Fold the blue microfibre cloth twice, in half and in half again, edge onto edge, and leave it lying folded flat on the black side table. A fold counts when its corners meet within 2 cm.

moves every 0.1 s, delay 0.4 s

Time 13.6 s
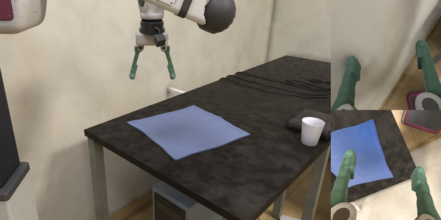C524 R490572465500600500400500498100e525521417 L351605469498554584600500502100e363552368

hold
R506501504500510500500
R515504510500524500500
R520505512500534500500
R519505512500537500500
R517504511500538500500
R515503510500538499500
R514503509501538499500
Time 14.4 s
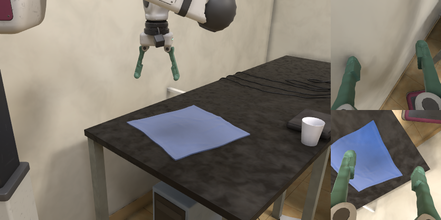C524 R494574468500600500402500522100e525520417 L351605468498554584600500502100e363552368

R513504508501538500500
R514503508500538500500
R513503509500537499500
R513503509500537499500
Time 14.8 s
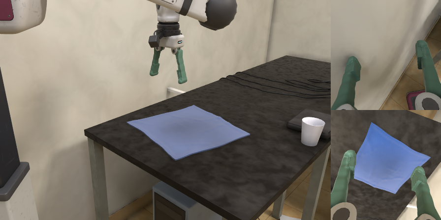C524 R502575473500600499431500572100e526519418 L351605469498554584600500502100e363552368

R513503508500538500500
R514503509501538500500
R514504509501538499500
R515504509500537499500
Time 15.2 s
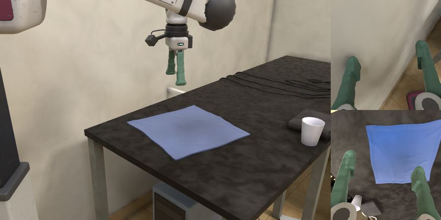C524 R508577476500600500482500598100e525520420 L351605468498554584600500502100e363552368

R516504510500537500500
R518504512500536500500
R520505513500534499500
R515504509500524499500
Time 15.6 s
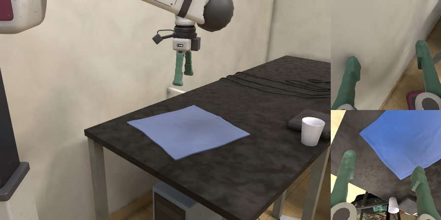C524 R514578480500600500540500592100e525521422 L351605468498554584600500502100e363552368

R506501504501510499500
R501499501501502499500
hold
hold
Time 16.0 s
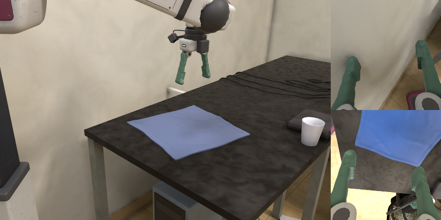C524 R522580486499600499581501559100e523522426 L351605469498554584600500502100e363552368

R500502500 L500502500
R500507500e500507500 L500506500e500506500
R500513500e500513500 L500512500e499513499
R500517500e500518500 L500518500e500518500
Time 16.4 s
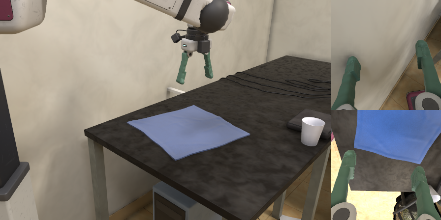C524 R523580486500600500584500555100e523523427 L351605468498554584600500502100e363552368

R500522500e499521500 L500523500e503520502
R500525500e498524500 L500526500e506521503
R500523500e499522500 L500523500e503521502
R500520500e500520500 L500520500e501520500
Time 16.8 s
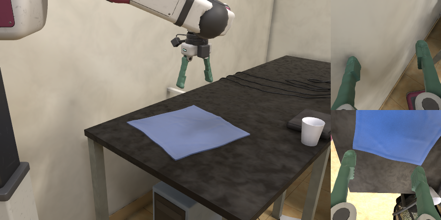C524 R523585486500600500583500555100e523526427 L351609469498554584600500502100e363555368

R499519500e500520500 L500520499e500520500
R499519500e500520500 L500520499e500520500
R500520500e500520500 L500520500e500520500
R500520500e500520500 L500520500e500520500
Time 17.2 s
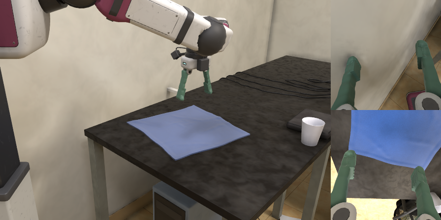C524 R523595486500600500583500555100e523535427 L351619469498554584600500502100e364564369

R500520500e500520500 L500520500e500520500
R500519500e500520500 L500520500e500520500
R500520500e500520500 L500520500e500520500
R500520500e500520500 L500520500e500520500
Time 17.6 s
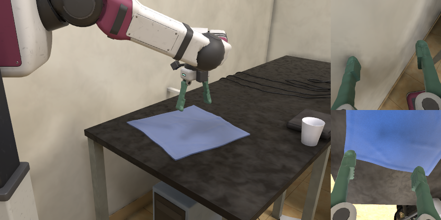C524 R523604486500600500583500555100e523544427 L351628469498554584600500502100e364573369

R500519500e500520500 L500520500e500520500
R500519500e500520500 L500520499e500520499
R499517500e501519500 L500517499e497520498
R499512500e502514500 L500512500e494517496
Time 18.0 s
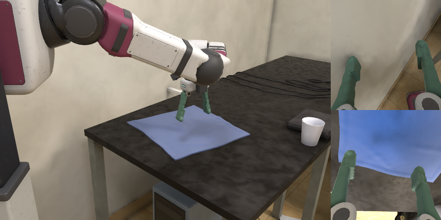C524 R523613486500600500583500555100e523553427 L351637469498554584600500502100e364582369

R500505500 L499506500e495510498
hold
hold
hold
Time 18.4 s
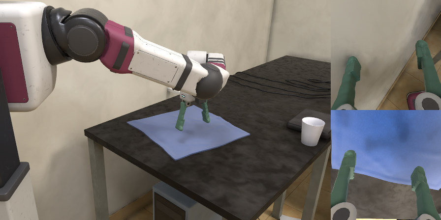C524 R523621486500600500583500555100e523562427 L351645469498554584600500502100e364591369

hold
R500511500
R500521501500501500500
R501523501
R501520501
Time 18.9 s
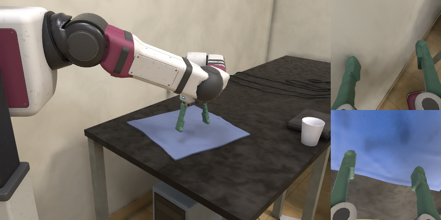C524 R523621486500600500583500555100e523564427 L351646468498554584600500502100e363593368

R500515501500501500500
R500511500 L500500500
R500507500
R500505500
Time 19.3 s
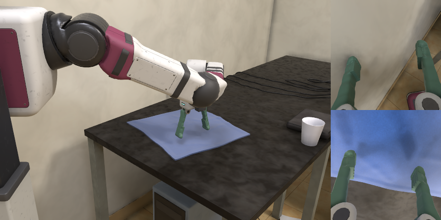C524 R523629486500600500584500554100e521568427 L351646468498554584600500502100e363593368

hold
hold
hold
R500504492500498501500
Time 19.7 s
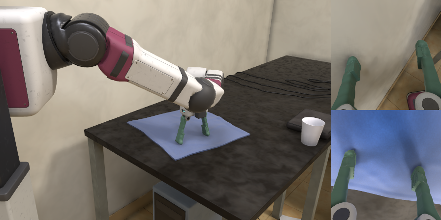C524 R523634487500600500584500554100e519571428 L351646468498554584600500502100e363593368

R500504485500496501500
R500504478499495500500
R500504474499494500500
R500504473499493500500
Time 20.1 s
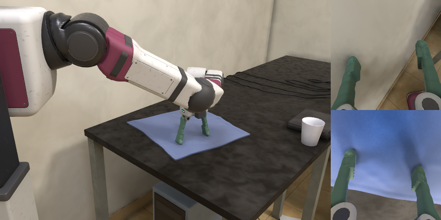C524 R523634487500600500584500554100e519571428 L350646468498554584600500502100e363593368

R501504474500493501500
R501504477500494501500
R501504480499496500500
R501504488499498500500
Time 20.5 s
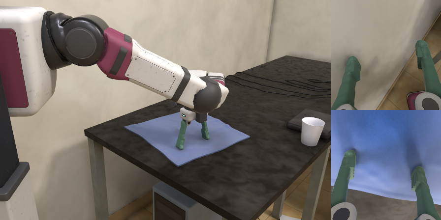C524 R523634478500600500579500561100e522569420 L350646468498554584600500502100e363593368

hold
hold
R501487496
R500471492500499500490
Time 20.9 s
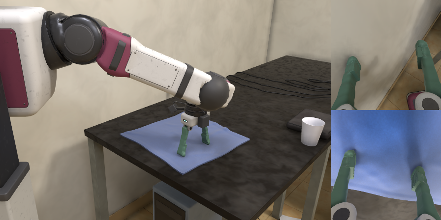C524 R523634469500600500574500567100e525563412 L350646469498554584600500502100e363593368

R496464484500499500460
R492466474499499500460
R490477468497499500460
R489489466495500500500
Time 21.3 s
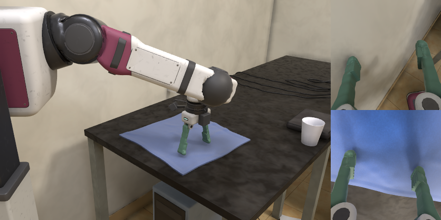C524 R523630468500600500574500567100e526560411 L351646469498554584600500502100e363593368

R490498464493500498460e490440531
R488505461491499497460e493469523
R488510463493499497500e497491509
R492512470499500498500e498497504
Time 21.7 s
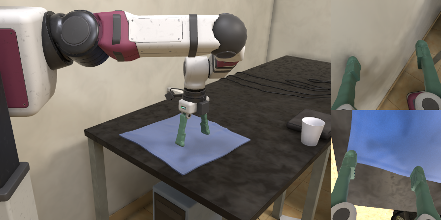C524 R520618456501600498573500568094e530532409 L351646468498554584600500502100e363593368

R495510480502500499500e501501497
Re501503494
Re501502498
hold
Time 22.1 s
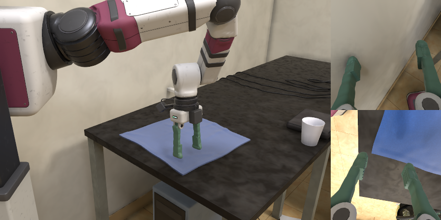C524 R515621440506599489573503569060e527516418 L350646469498554584600500502100e363593368

R500500500
hold
hold
hold
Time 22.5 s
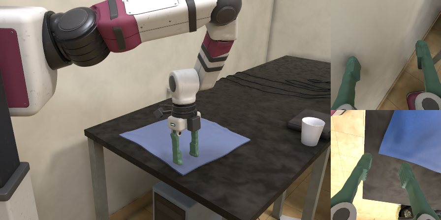C524 R514623437506599491573502569050e527517417 L351646468498554584600500502100e363593368

hold
R499508502502500500500
R498517504504501501500
R497520504505502502500
R497518504505502502500
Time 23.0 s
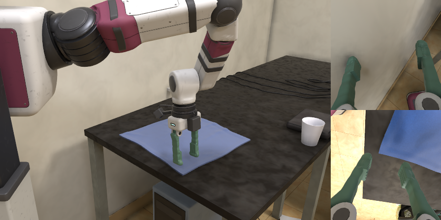C524 R514623437506599491573502569050e527517416 L351646469498554584600500502100e363593368

R497514505505501502500
R498510503505501501500
R500507501504501500500
R500504500502501500488
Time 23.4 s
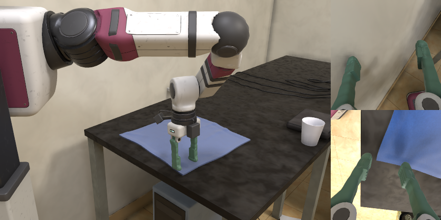C524 R514628438505600495574500568050e529532402 L351646468498554584600500502100e363593368

R502503501
R504503503499500501476
R506503505
R506504504500500501490
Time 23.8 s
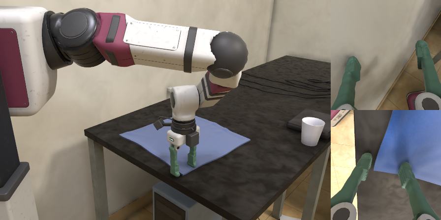C524 R513633440503600502575497566050e528539397 L351646469498554584600500502100e363593368

R505504504500500501490
R504504503499500501490
R505504504499500501490
R507504505499500500490
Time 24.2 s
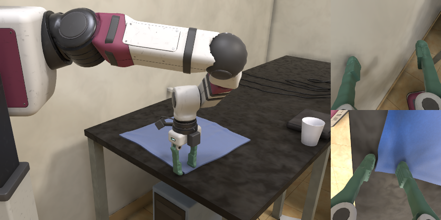C524 R514633441503600502575496566035e528540397 L350646468498554584600500502100e363593368

R506504504500500500490
R504504502500500501490
R502504500500500501490
R502504500499500500490
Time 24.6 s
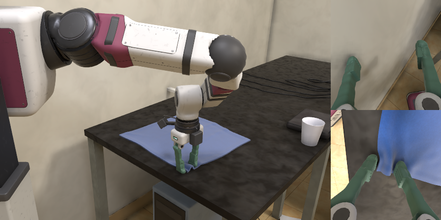C524 R516633442503600503575496566030e528541397 L350646468498554584600500502100e363593368

R502503500499500500491
R501503499499500501494
R500503499500500501495
R500503499500500501495
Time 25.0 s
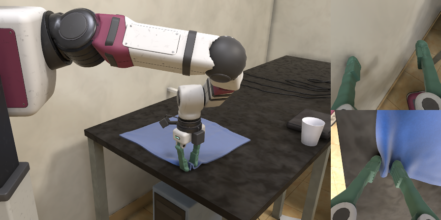C524 R517633443503600503575496566017e528542397 L350646468498554584600500502100e363593368

hold
hold
hold
R504490502
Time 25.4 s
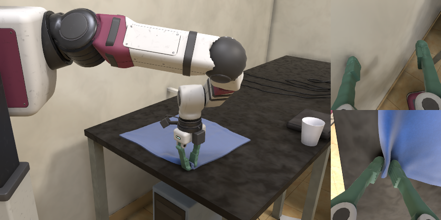C524 R517634444503600503575496566007e528542397 L350646468498554584600500502100e363593368

R509477505498500500490
R512470509495500500500
R513467512492501499500
R517468516489501499500
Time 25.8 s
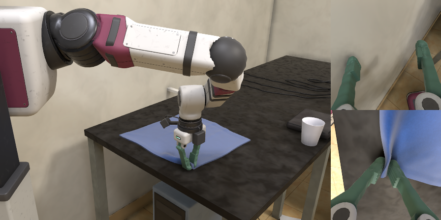C524 R517634444502600503575496566005e528542397 L350646468498554584600500502100e363593368

R521469518489500501500
R525471520494500504500e498491512
R528475522500500505500e499496506
R529482526508500502500e500499502
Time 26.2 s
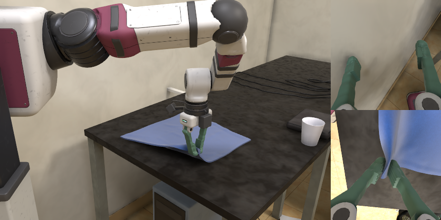C524 R522622447503600496575500566004e529522411 L351646469498554584600500502100e363593368

R530490527512500499500e502508494
R526498522509500498500e506534486
R518505516504500498500e508546488
R514508513502500499500
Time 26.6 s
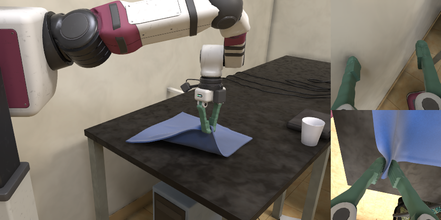C524 R533609457499599487575510565004e528519416 L351646469498554584600500502100e363594368

R513507512
R515509514
R521516518
R523522520
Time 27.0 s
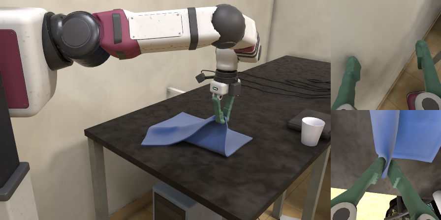C524 R544607466500600500575501566004e530530413 L351646468498554584600500502100e363594368

R518524517
R512519512
hold
R501501501500500499500
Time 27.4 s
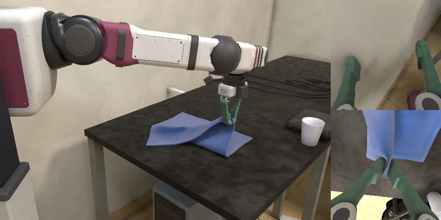C524 R551612472499600500575500566004e529546418 L350646468498554584600500502100e363593368

hold
hold
hold
hold
